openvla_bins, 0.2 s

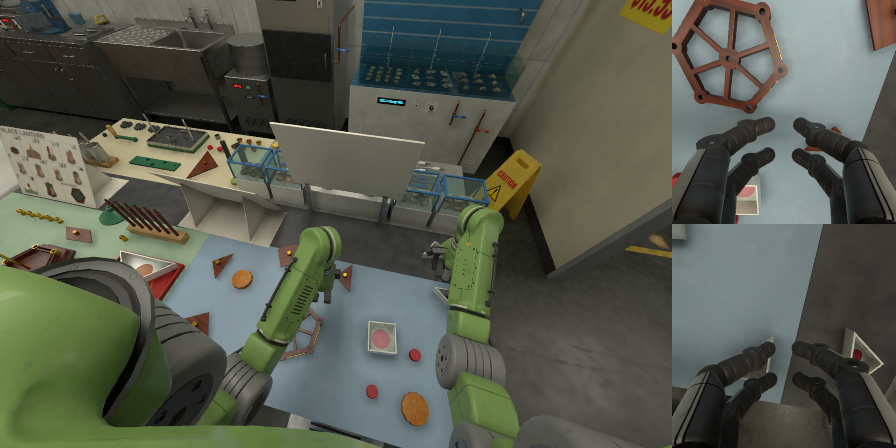R 339 153 760, 0 61 79, 1 -79 61, 16, tips 18 -16 146, 18 16 147, -18 16 147, -18 -16 147. L -37 199 718, -1 61 79, 12 -79 60, 18, tips 18 16 147, 18 -17 146, -18 -17 147, -18 17 147. Base. Camera 1656, 0 -61 -79

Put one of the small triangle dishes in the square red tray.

135 117 143 128 128 128 31 128 128 128 128 128 128 128 128 128 128 128 128 157 141 126 128 128 128 37 128 128 128 128 128 128 128 128 128 128 128 128 128 128 128
